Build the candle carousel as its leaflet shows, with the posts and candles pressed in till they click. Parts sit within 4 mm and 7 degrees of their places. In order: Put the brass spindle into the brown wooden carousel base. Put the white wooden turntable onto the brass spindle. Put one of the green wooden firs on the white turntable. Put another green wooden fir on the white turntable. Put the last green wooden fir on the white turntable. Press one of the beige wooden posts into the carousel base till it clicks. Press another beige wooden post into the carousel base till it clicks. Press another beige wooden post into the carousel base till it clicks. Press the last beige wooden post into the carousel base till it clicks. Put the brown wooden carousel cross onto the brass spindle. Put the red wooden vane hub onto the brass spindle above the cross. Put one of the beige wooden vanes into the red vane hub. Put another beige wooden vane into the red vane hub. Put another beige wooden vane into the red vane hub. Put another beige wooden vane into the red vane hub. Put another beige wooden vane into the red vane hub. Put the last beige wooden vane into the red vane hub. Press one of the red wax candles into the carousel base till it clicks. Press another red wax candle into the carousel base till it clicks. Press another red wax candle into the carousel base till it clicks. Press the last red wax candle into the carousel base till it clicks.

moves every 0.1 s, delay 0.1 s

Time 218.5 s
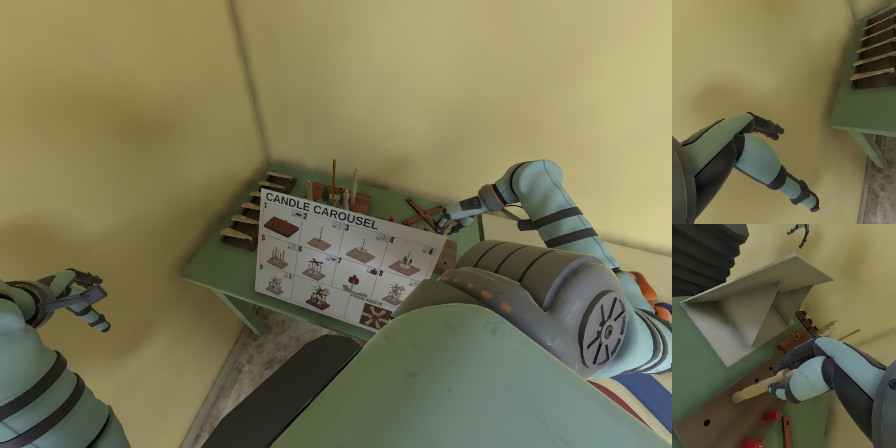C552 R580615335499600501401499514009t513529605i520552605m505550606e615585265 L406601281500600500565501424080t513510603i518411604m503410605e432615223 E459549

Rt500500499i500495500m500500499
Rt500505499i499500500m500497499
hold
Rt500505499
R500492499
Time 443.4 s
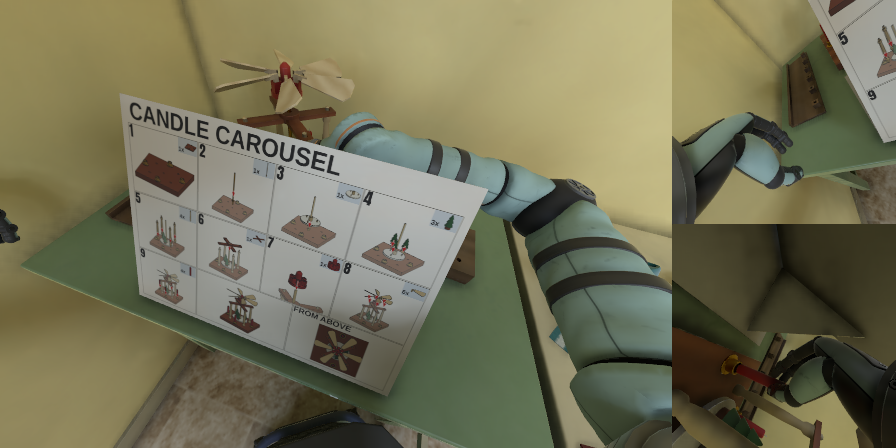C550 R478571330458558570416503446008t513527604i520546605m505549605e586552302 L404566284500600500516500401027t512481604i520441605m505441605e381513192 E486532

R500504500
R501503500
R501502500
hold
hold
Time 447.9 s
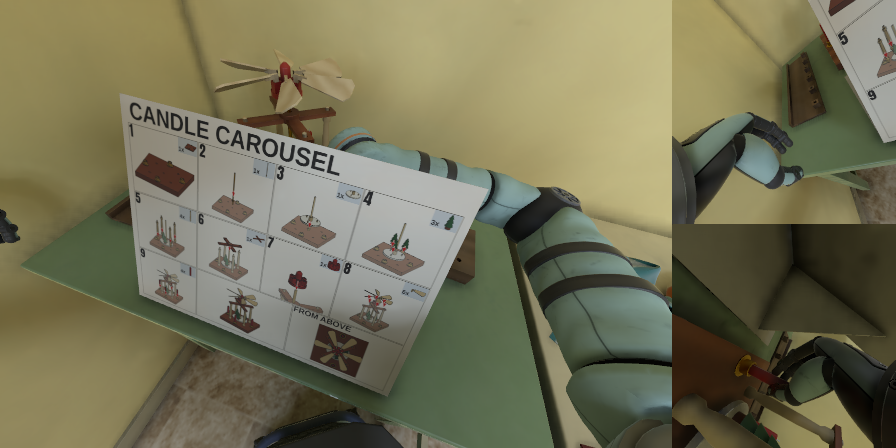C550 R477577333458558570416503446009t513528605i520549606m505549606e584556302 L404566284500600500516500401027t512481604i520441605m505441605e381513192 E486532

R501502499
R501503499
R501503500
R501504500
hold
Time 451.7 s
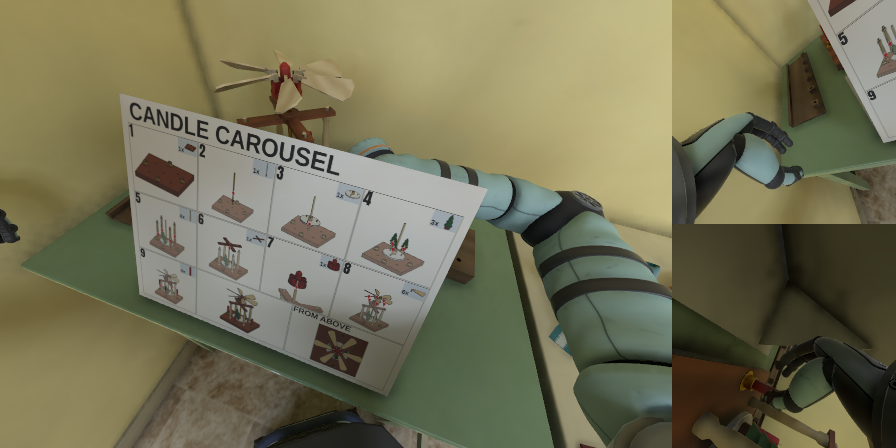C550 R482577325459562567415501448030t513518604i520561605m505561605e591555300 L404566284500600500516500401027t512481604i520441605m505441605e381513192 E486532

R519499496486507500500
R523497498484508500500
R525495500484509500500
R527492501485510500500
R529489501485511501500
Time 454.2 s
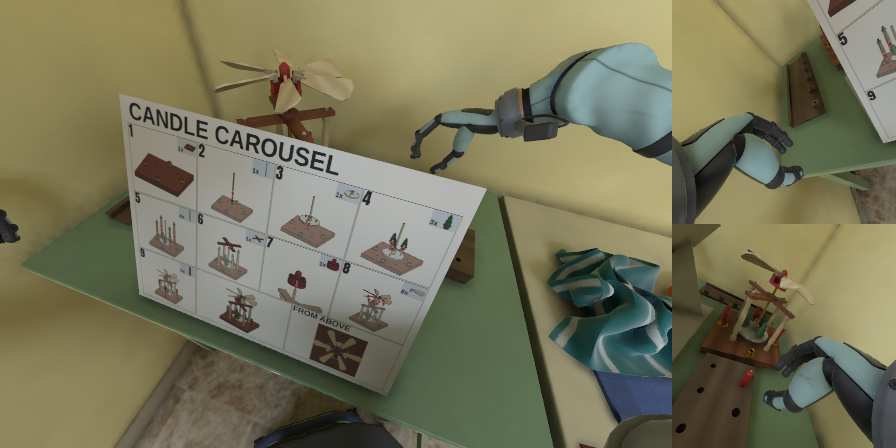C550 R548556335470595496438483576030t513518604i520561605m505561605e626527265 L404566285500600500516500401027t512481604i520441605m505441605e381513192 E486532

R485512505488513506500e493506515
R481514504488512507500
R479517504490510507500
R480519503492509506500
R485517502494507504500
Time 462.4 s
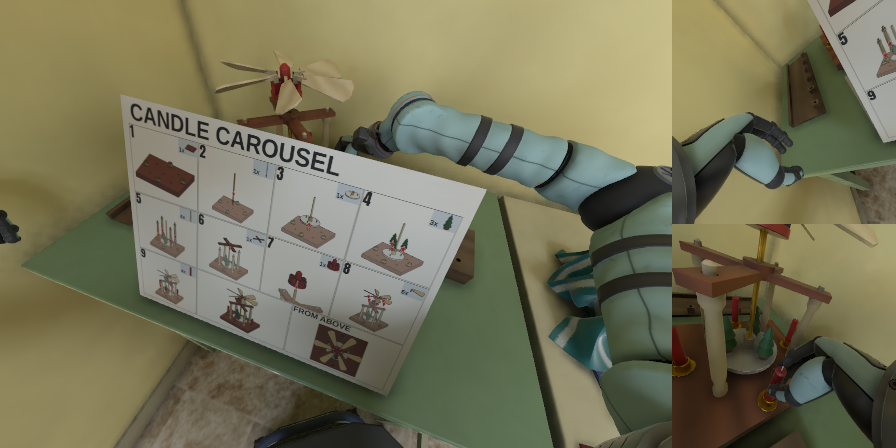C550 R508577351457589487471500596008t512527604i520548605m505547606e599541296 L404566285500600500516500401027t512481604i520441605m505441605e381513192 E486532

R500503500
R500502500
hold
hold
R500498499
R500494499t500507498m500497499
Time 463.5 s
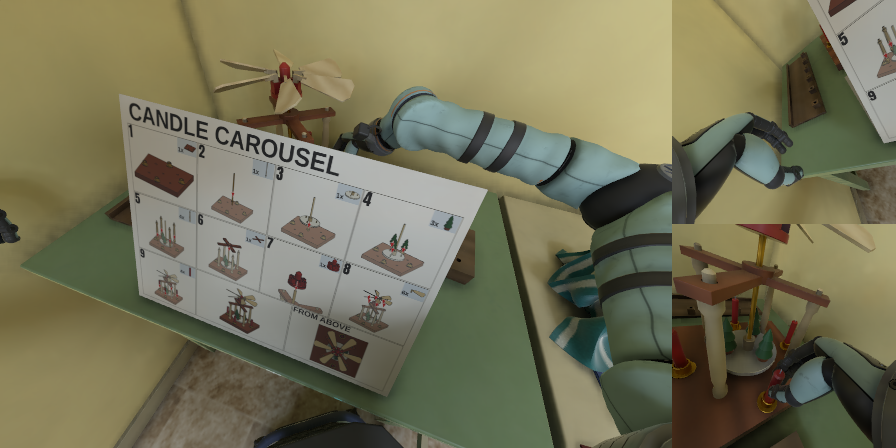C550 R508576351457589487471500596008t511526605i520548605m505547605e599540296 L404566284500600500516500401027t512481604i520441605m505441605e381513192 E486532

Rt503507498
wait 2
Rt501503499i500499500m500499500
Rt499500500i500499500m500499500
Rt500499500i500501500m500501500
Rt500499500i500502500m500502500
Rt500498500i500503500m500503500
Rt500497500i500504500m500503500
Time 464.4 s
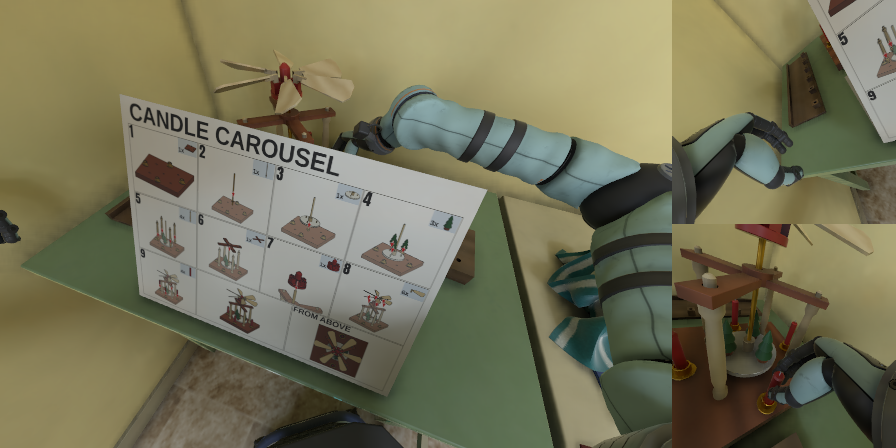C550 R508575351457589487471500596012t510524605i520549605m505548606e599540296 L404566284500600500516500401027t512481604i520441605m505441605e381513192 E486532

Rt501493500i500509500m500511500
Rt502494499i500509500m500511499
Ri500507500
Rt501499500
Rm500501500
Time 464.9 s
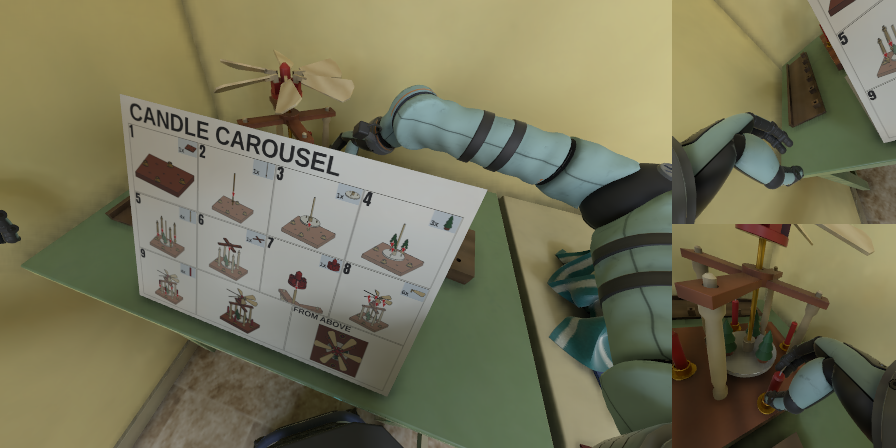C550 R508575351457589487471500596030t512518604i520560605m506560605e599540296 L404566284500600500516500401027t512481604i520441605m505441605e381513192 E486532

hold
Rt501500500
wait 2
R508497502
R514495505
R516494506
R515494505
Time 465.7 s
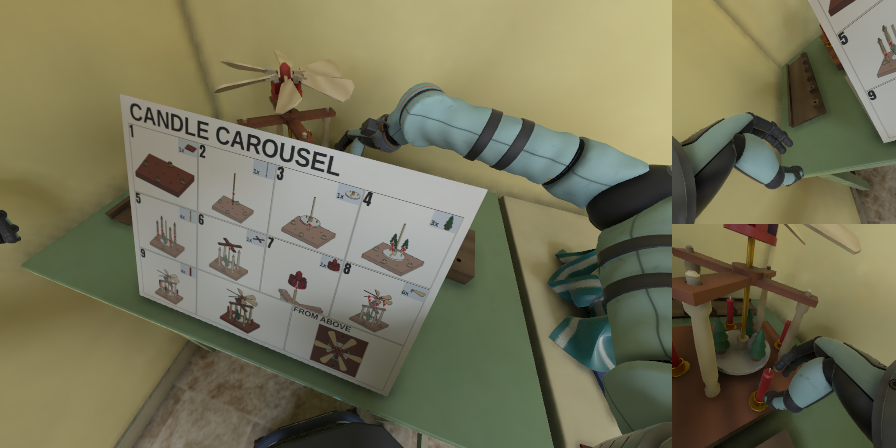C550 R512574352457589487471500596030t513518604i520560605m506561605e601540295 L404566284500600500516500401027t512481604i520441605m505441605e381513192 E486532

R516493503500501501500
R519491499499501502500
R524487495498502505500
R530484493497504508500
R536482488497504510500
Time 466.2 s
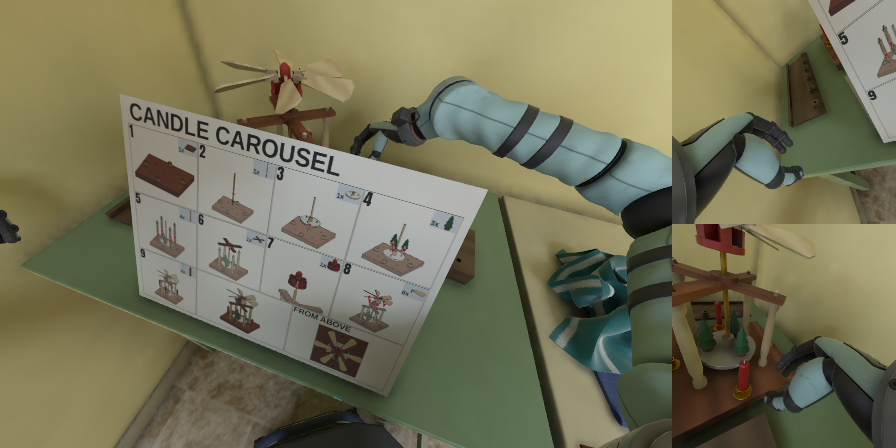C550 R523570352452586487474500597030t513518604i520560605m506561605e608538290 L404566284500600500516500401027t512481604i520441605m505441605e381513192 E486532

R540480484497504511500
R540478481497504510500
R538478479498503508500
R534480480499502505500
R529482482499501503500
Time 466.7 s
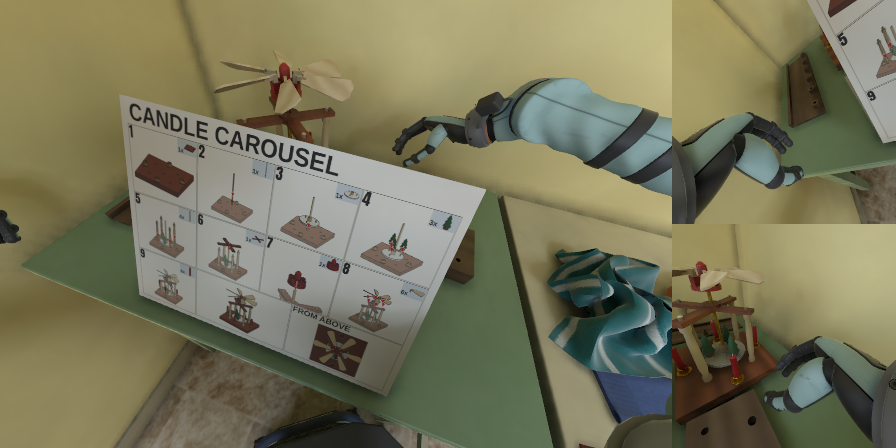C550 R543559344436576488481500598030t513518604i520560605m506561605e623531271 L404566285500600500516500401027t512481604i520441605m505441605e381513192 E486532

R522486486
R516489490
R508494494
hold
hold
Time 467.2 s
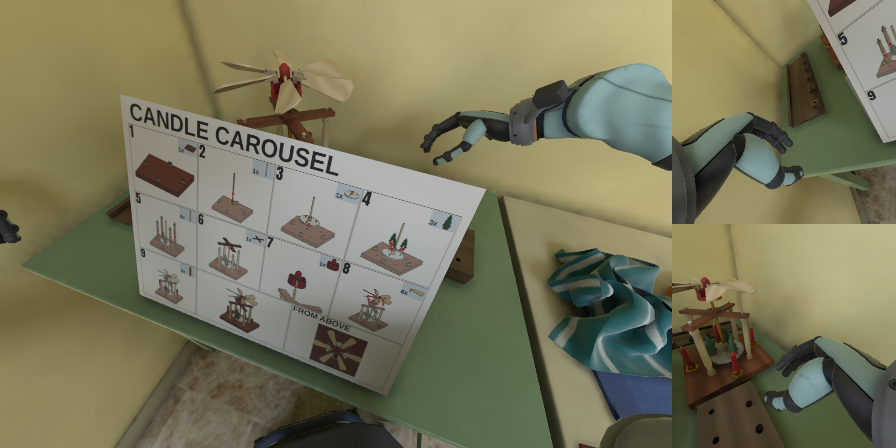C550 R552554338435575488482500598030t513518604i520560605m506561605e628524260 L403566285500600500516500401027t512481604i520441605m505441605e380514192 E486532

hold
R501498499
hold
hold
hold
hold
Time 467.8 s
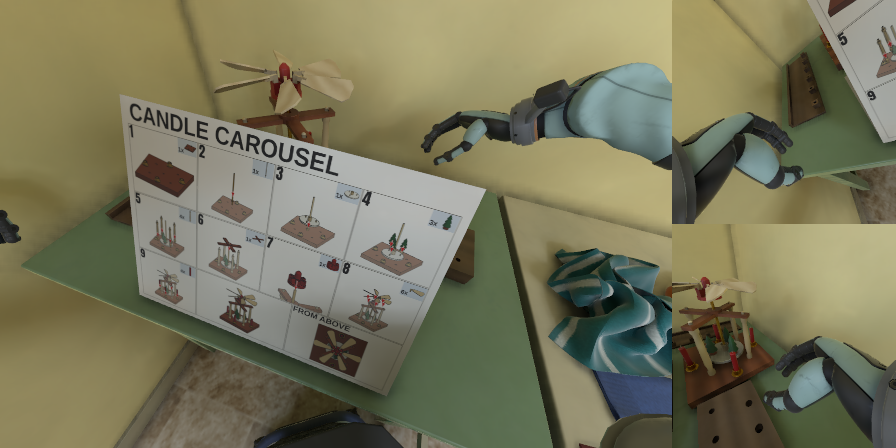C550 R552553338435575487482501598030t513518604i520560605m506561605e628524260 L404566285500600500516500401027t512481604i520441605m505441605e381513192 E486532

hold
hold
hold
hold
hold
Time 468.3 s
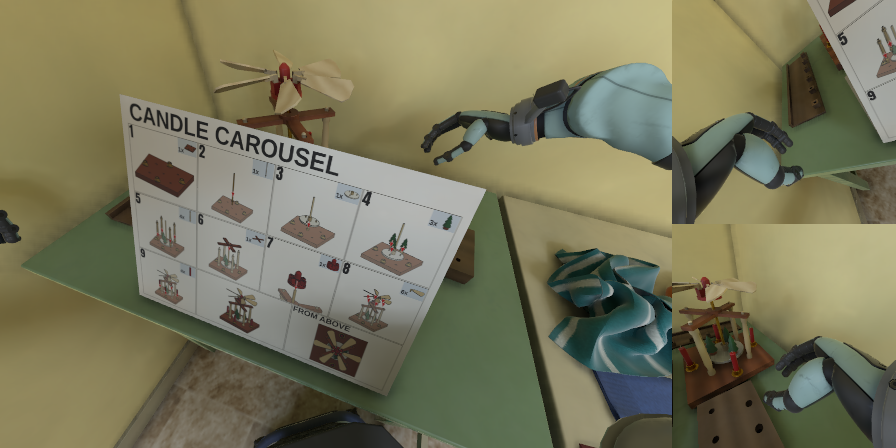C550 R552553338435575487482501598030t513518604i520560605m506561605e628524260 L404566285500600500516500401027t512481604i520441605m505441605e381513192 E486532

done
